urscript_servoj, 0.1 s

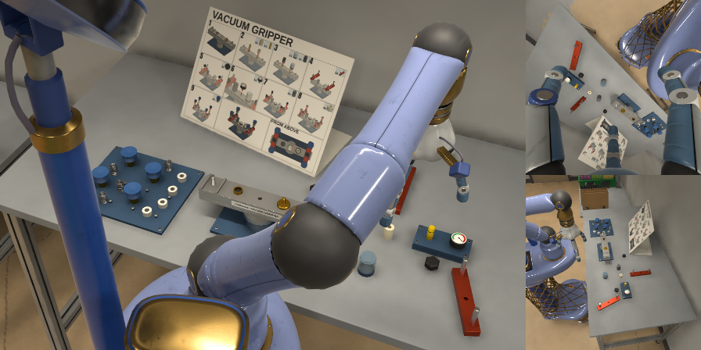R joints -32 -42 -56 105 -34 100 -113, 180 -277 410, 0 0 -100, 0 100 0, 139, tips 0 -78 148, 67 38 148, -67 38 148. Torso joints 572. Base. Camera -602 -137 1145, 73 9 -68, 13 -99 1
servoj([-0.5625, -0.7314, -0.9834, 1.8263, -0.5991, 1.7426, -1.9647])
rq_move(6)
set_thumb([0.000, -0.078, 0.148])
set_index([0.067, 0.038, 0.148])
set_middle([-0.067, 0.038, 0.148])
set_torso([0.572])
set_base([0.000, 0.000, 0.0000])

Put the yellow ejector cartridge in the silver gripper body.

servoj([-0.6289, -0.7101, -1.0628, 1.8412, -0.6096, 1.6741, -1.9510])
rq_move(33)
set_thumb([0.000, -0.074, 0.149])
set_index([0.062, 0.036, 0.149])
set_middle([-0.062, 0.036, 0.149])
